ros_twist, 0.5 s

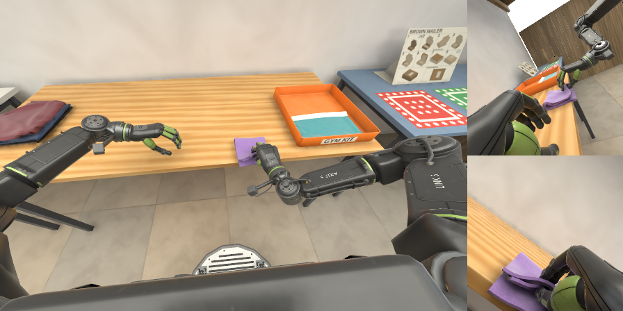R 478 -127 34, 64 15 -75, 74 12 66, 1, tips 15 42 123, 20 59 126, 4 58 125, -12 53 121, -27 55 109. L 485 182 93, -9 -53 -84, -25 83 -50, 31, tips 15 -24 124, 21 -70 125, 4 -70 125, -13 -70 122, -28 -73 109. Base. Head -5 52. Camera 97 -6 527, 61 -5 -79, -9 -100 0

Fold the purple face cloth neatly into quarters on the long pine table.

right_twist: {linear: {x: 0.000, y: 0.000, z: -0.003}, angular: {x: 0.00, y: -0.01, z: 0.00}}
right_gripper: {position: 0.000}
right_thumb: {thumb_x: 0.000, thumb_y: 0.000, thumb_z: 0.000}
right_index: {index_x: 0.000, index_y: 0.000, index_z: 0.000}
right_middle: {middle_x: 0.000, middle_y: 0.000, middle_z: 0.000}
right_ring: {ring_x: 0.000, ring_y: 0.000, ring_z: 0.000}
right_little: {little_x: 0.000, little_y: 0.000, little_z: 0.000}
left_twist: {linear: {x: 0.000, y: 0.000, z: 0.000}, angular: {x: 0.00, y: 0.00, z: 0.00}}
left_gripper: {position: 0.031}
left_thumb: {thumb_x: 0.000, thumb_y: 0.000, thumb_z: 0.000}
left_index: {index_x: 0.000, index_y: 0.000, index_z: 0.000}
left_middle: {middle_x: 0.000, middle_y: 0.000, middle_z: 0.000}
left_ring: {ring_x: 0.000, ring_y: 0.000, ring_z: 0.000}
left_little: {little_x: 0.000, little_y: 0.000, little_z: 0.000}
cmd_vel: {linear: {x: 0.000, y: 0.000}, angular: {z: 0.000}}
head: {pan: 0.00, tilt: 0.00}
